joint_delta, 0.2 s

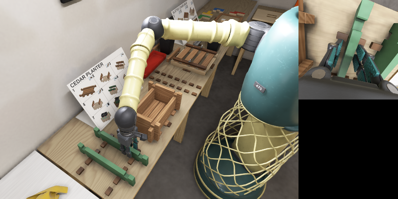R joints 96 27 68 88 96 71 -67, 817 -60 54, 0 -1 -100, 81 59 0, 39. Torso joints 693. Camera 915 410 854, -27 -65 -71, -92 38 0

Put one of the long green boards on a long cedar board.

R500500500499501501499461
